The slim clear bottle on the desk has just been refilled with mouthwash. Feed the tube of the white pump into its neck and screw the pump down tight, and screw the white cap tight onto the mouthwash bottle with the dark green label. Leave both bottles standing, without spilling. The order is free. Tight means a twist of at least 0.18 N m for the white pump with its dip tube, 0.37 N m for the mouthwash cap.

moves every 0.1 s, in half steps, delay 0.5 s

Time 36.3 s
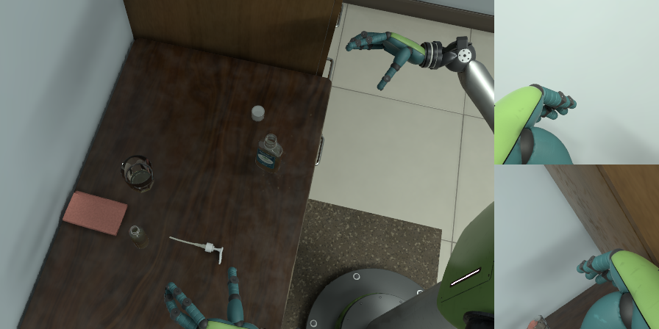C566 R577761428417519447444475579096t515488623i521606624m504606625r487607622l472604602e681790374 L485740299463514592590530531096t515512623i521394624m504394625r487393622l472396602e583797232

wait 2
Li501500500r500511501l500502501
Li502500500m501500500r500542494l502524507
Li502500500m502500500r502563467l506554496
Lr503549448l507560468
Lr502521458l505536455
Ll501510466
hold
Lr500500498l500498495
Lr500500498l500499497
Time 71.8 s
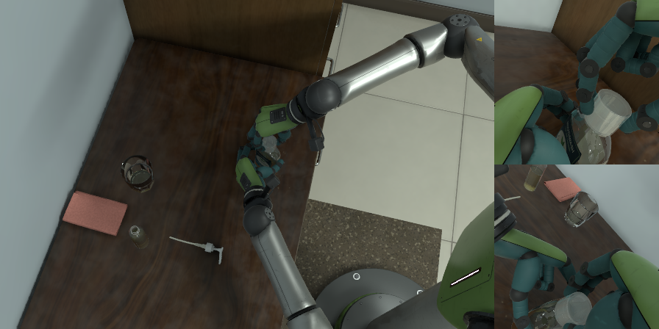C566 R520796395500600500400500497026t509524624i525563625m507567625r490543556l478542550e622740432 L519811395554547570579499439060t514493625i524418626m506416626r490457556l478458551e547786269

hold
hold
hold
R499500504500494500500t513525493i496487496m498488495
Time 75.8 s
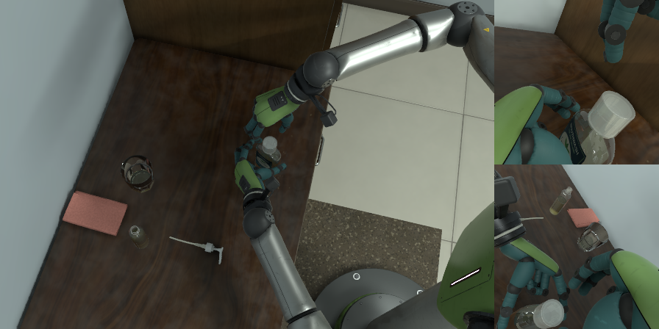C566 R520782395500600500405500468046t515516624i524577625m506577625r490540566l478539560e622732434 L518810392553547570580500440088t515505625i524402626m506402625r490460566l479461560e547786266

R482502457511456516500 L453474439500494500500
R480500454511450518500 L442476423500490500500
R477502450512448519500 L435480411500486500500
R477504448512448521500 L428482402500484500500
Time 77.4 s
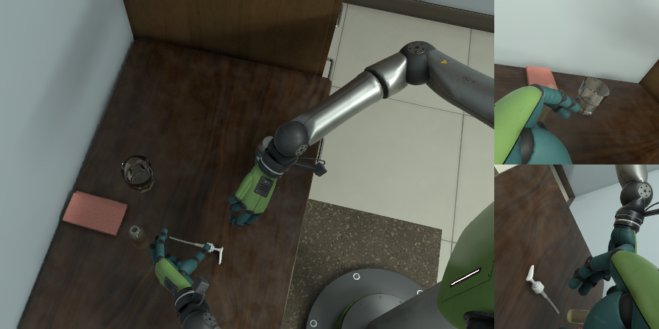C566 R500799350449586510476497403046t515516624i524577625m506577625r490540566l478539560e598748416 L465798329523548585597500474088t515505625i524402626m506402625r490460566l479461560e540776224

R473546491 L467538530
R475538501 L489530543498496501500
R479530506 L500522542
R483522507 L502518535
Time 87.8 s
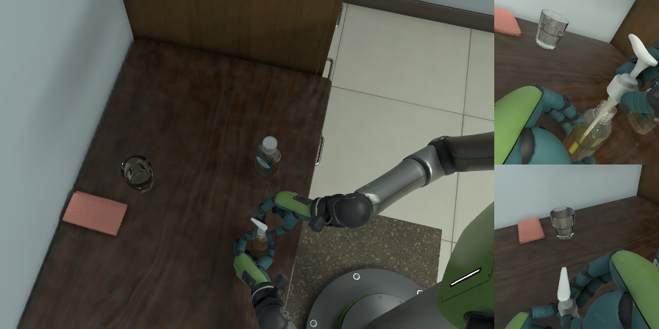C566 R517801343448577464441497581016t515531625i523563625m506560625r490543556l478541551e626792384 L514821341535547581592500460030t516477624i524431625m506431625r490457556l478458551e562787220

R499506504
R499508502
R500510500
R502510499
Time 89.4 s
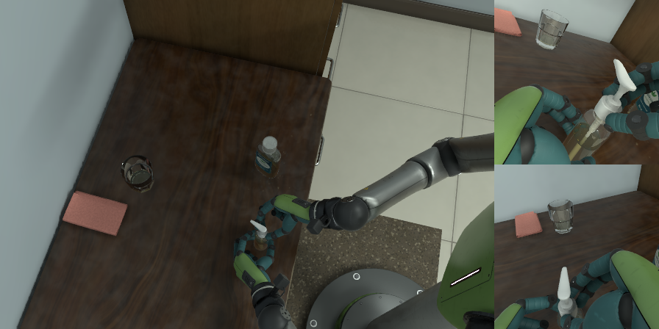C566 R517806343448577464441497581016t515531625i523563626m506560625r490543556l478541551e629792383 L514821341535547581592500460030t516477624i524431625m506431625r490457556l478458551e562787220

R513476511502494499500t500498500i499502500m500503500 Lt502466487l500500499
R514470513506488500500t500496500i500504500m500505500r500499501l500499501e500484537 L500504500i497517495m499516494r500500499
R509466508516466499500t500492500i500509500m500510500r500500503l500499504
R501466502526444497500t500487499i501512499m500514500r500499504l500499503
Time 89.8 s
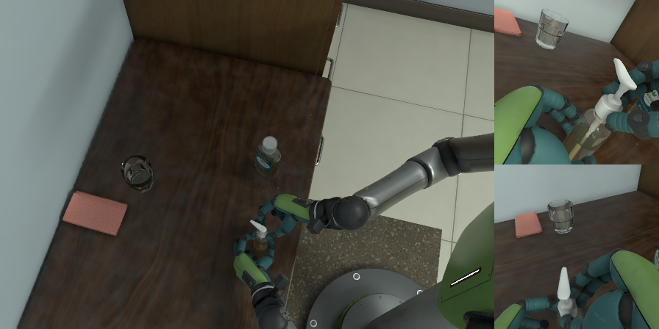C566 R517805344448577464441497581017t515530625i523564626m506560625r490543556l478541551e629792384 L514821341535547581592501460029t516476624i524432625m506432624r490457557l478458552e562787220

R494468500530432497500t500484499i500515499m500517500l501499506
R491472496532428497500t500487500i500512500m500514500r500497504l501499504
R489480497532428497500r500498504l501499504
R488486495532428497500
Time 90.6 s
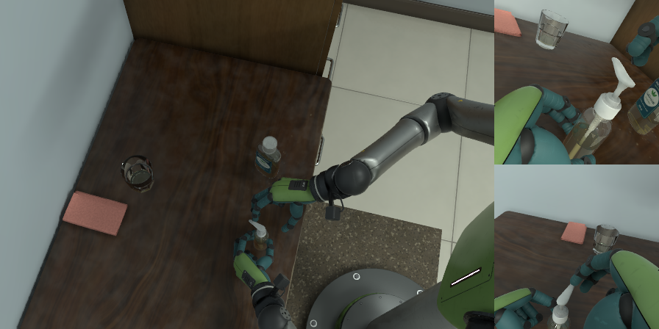C566 R519793345477591465403482519061t515509625i523585626m506585625r490540563l479539559e621774409 L514821341535547581592501460028t517475624i523432625m506431624r490457556l478458551e562787220

R487510491531430499500 Lt500467488
R490516493531432499500
R492530494524446497500
R493542496516466497500
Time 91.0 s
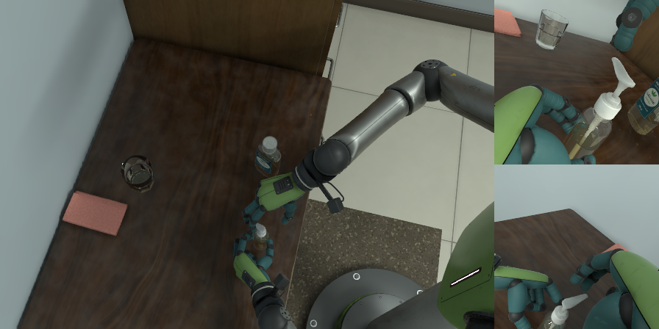C566 R518792344492597477406485468062t515508625i523585626m506585625r490540565l479539559e609756418 L514821341535547581592501460028t517475624i523432625m506431624r490457556l478458551e562787220

R498546499508484500500
R499540498
R500534500
R500526500500500500500
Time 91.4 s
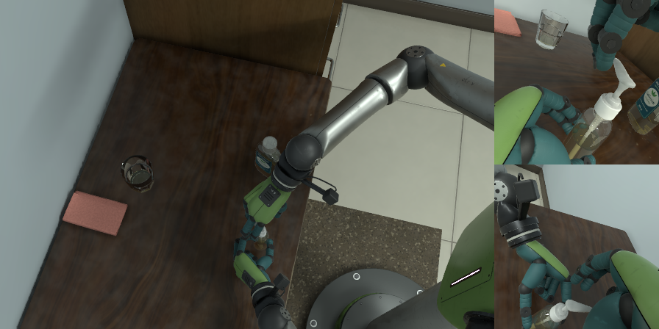C566 R516796342500600496432497427062t515508625i523585626m506585625r490540566l479539560e597747416 L514821341535547581592501460028t516475624i523432625m506431624r490457556l478458551e562787220

R502520501r500501502
R502516501
hold
Rr500500504
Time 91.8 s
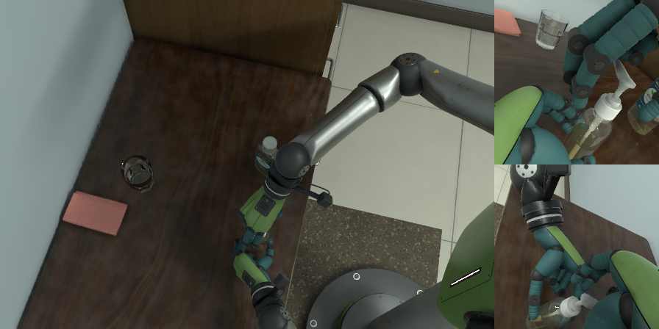C566 R515804342500600500438500422062t515508625i523585626m506585625r490540564l479539559e596750414 L514821341535547581592501460028t516475624i523432625m506431624r490457556l478458551e562787220

hold
hold
Rr499501504
hold
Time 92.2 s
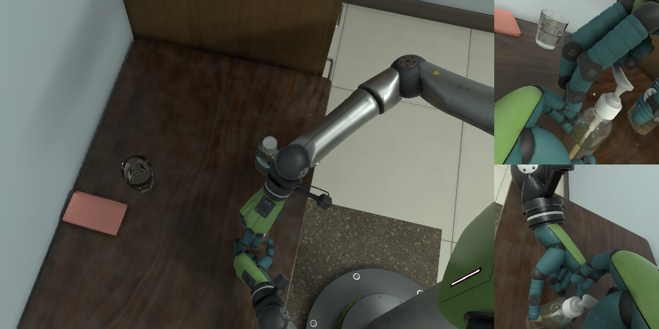C566 R515804342499600500438499422062t515508625i523585626m506585625r490540564l479539559e596750413 L514821341535547581592501460028t516475624i523432625m506431624r490457556l478458551e562787220

Rr499501505
hold
Rr500500504 Lt503465486i498519494m500518493
hold
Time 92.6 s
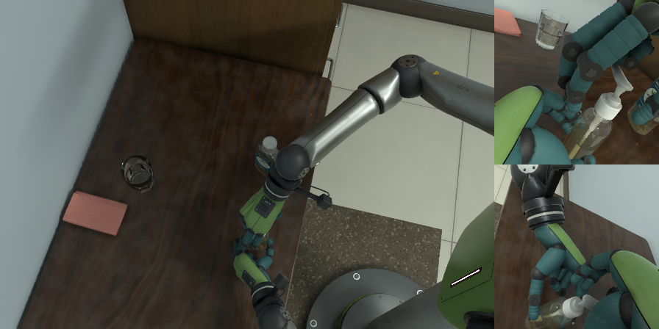C566 R515804342499600500438499422062t515508625i523585626m506585625r490540565l479539559e596750413 L514821341535547581592501460028t516475624i523432625m506431624r490457556l478458551e562787220

hold
hold
hold
hold
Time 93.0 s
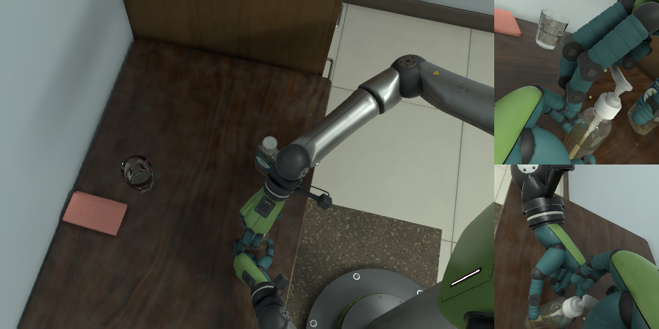C566 R515804342499600500438499422062t515508625i523585626m506585625r489540566l479539560e596750413 L514821341535547581592501460028t516475624i523432625m506431624r490457556l478458551e562787220

R498502501r501500503
R494490500499498496500
R496488499499488496500
R498490501499476498500r500500501
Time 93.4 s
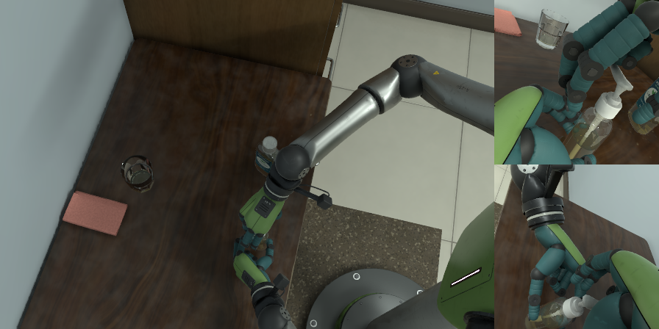C566 R515804342499600500438499422062t515508625i523585626m506585625r490540566l479539560e596750413 L514822341535547581592501460028t517475624i524432625m507431624r490457556l478458551e562787220

R499494502502452499500r500500499
R499498502502428499500r499500498
R499500502501414498500
R498500501501408498500r500500498
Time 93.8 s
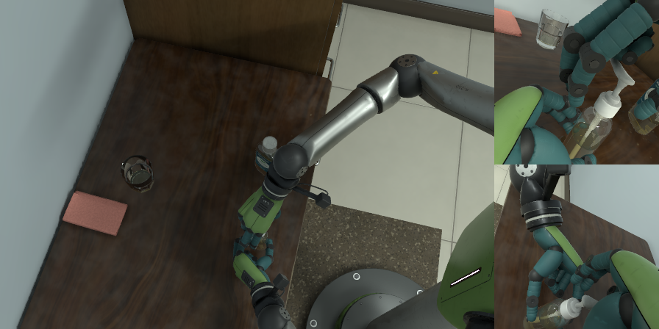C566 R514803342500600500441500419062t515508625i523585626m506585625r491540569l479539560e595749413 L514822341535547581592501460028t518475624i524432625m507432624r490457556l478458551e562787220

R498502501502410499500
R501504502502414499500r500500499
R501506502501428498500
R499510502501446498500
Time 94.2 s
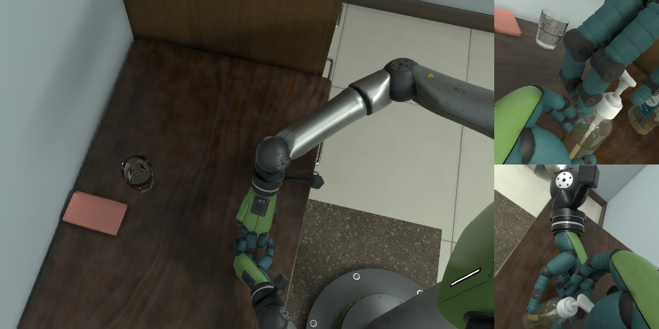C566 R514802342500600500486500401062t515508625i523585626m506585625r490540567l479539560e588748407 L514822341535547581592501460028t518475624i524432625m507432624r490457556l478458551e562787220

R498512501502468499500
R500510500502484501500
hold
hold
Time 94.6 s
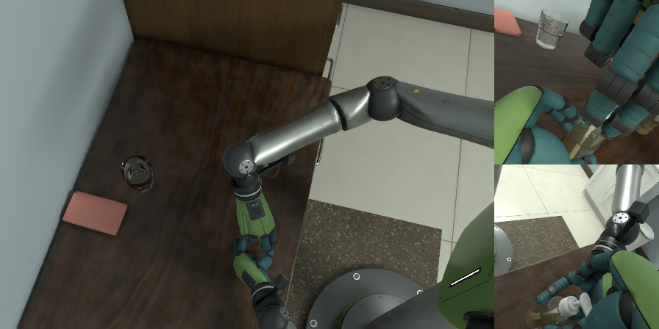C566 R514803342500600499550499413062t515508625i523585626m506585625r490540566l479539559e576745393 L514822341535547581592501460028t518475624i524432625m507432624r490457556l478458551e562787220

R499500502
hold
R500500500t500502500i500498500m500497500
R501500498t500504500i500496500m500495500e498494501
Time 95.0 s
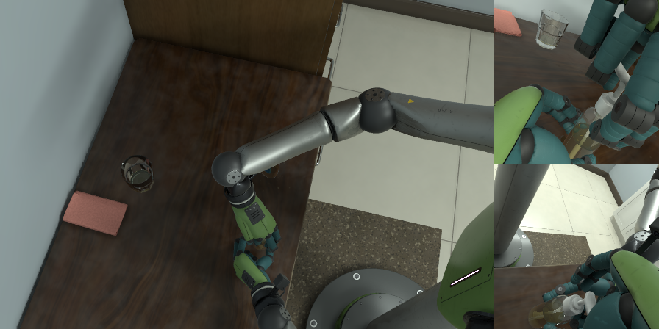C566 R514804342500600500559500420062t515508625i523585626m506585625r490540566l479539559e573745389 L514822341535547581592501460028t518475624i524432625m507431624r490457556l478458551e562787220

R501502496t500504500e498494499
Rt500504500i500496500m500495500
Rt500504500i500495500m500495500
R500500500t500504500i500495500m501495500
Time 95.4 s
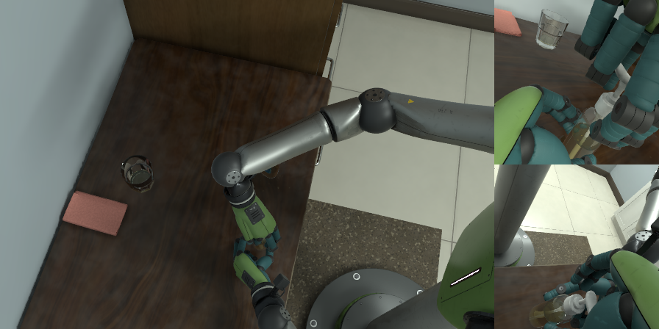C566 R514804342500600500559500419059t515509625i523584626m506583625r490540566l479539559e573745389 L514822341535547581592501460028t518475624i524432625m507431624r490457556l478458551e562787220

Rt500504500i500495500m501495500
Rt500504500i500495500m500495500
R500500500500502500500t500504500i500494500m500495500
R500500500500516500500t500504500i500494500m500495500
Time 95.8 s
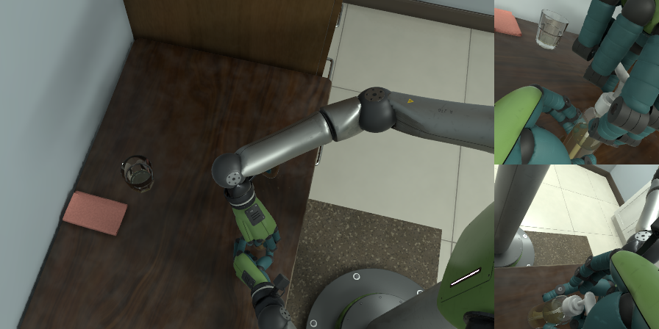C566 R514804341500600500559500419048t515514625i523578626m506577625r490540566l479539559e573744389 L514822341535547581592501460028t518475624i524432625m507432624r490457556l478458551e562787220

R500500500500532500500t500505500i500494500m500495500
R499500498498550501500t500505500i500494500m500495500
R501500498498568501500t500505500i500494500m500495500e544516560
R501500498498586501500t500506500i500494500m500495500e558516571
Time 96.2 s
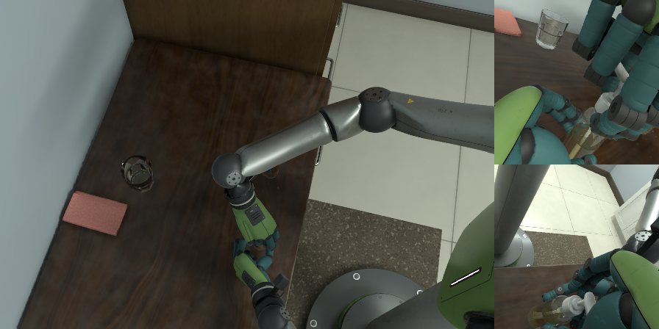C566 R514804341500600500559500419038t515519625i523572626m506571625r490540566l479539559e573744389 L514822341535547581592501460028t518475624i524432625m507432624r490457556l478458551e562787220

R499500498499596502500t500506500i500494500m500495500e564514571
R499498498497598503500t500506500i500499500m500495500e559508562
R501498498497594503500t500503500m500495500e554508549
R501498498496590501500t501508498i500494498m500497498e545514533
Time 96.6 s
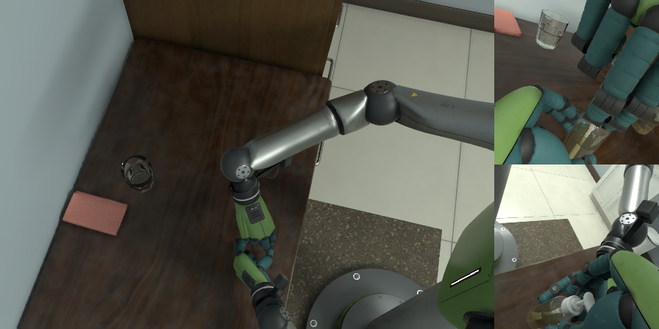C566 R514804341500600501518501402024t515525625i523564626m506564625r490540566l479539559e580747398 L514822341535547581592501460028t518475624i524432625m507431624r490457556l478458551e562787220

R501498498498588501500t502518494i499489497m499493496r500500497l500501498e535518519
R499500498498586501500t503526490i498486495m499489494l501500497e524524504
R499498496499588502500t504526490m499488494r500500497l501500497
R498496499501590502500t505526490i497486495m499487494r500500497l501500498
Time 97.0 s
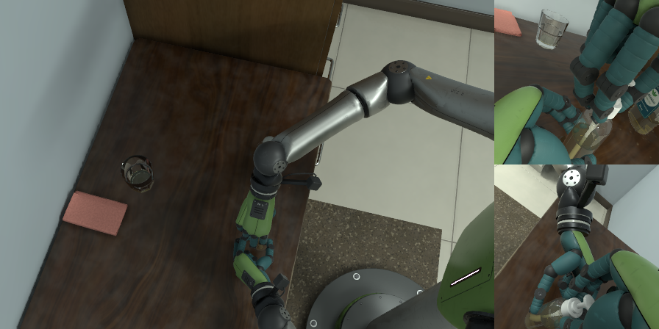C566 R514804341500600501457501410018t515528625i523562626m507561626r490540566l479539559e592749411 L514822341535547581592501460028t518475624i524432625m507432624r490457556l478458551e562787220

R498496499500596500500t506525491r500500497l500500498
R496496499500604500500i497485495r500500497l500500498e480548439
R496496499501606502500r500500497l500500498e468542426
R496496499501606502500e463538415
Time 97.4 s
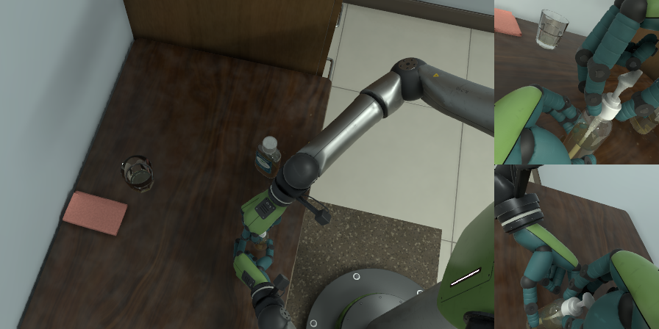C566 R514805341501600500411500455014t513531624i524559626m506560625r490540563l479539557e598755412 L514822341535547581592501460028t517475624i524432625m507432624r490457556l478458551e562787219

R496496501500606500500r500501498l500501498e458532406
R496496501502604499500e459524400
R498496501502584499500e465514416
R500496500502558499500t506526490i496485494r500501498l500501499e473502443 Lt499465487m498518494
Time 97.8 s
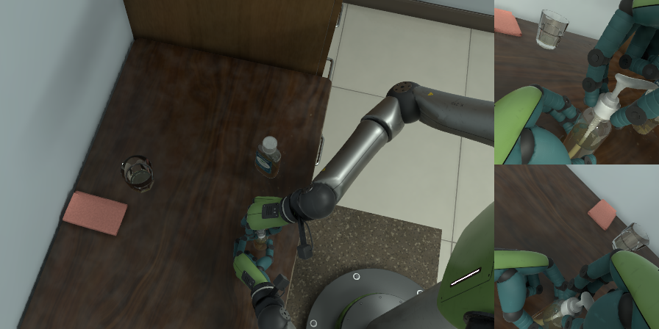C566 R514805342500600499404501529013t514531624i525559626m505559625r490540560l479539554e595765400 L514821341535547581592501460028t518475624i524432625m507432624r490457556l478458551e562787219

R499498498501546498500e456460484
R499498498501544498500e435416513
R501500502499548498500m501489495r499502499l500501499e431398514
R501500504499568496500e430392489
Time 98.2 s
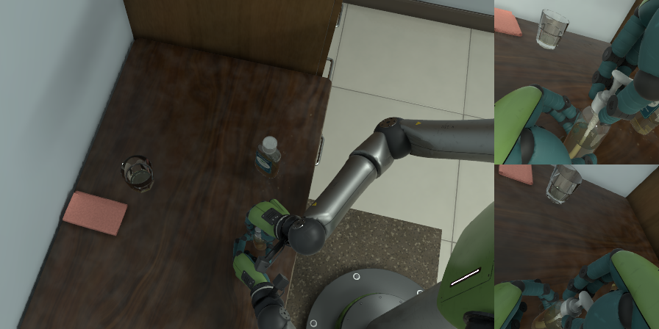C566 R514805342499600499451501587013t514531624i525559626m505559625r490541558l479540552e588771382 L514822341535547581592501460028t519475624i524432625m507432624r490457556l478458551e562787220

R502500506499588496500e434398465
R499500504499582498500e455430459
R501500504499564498500e473460464
R501500502499538496500e485480477
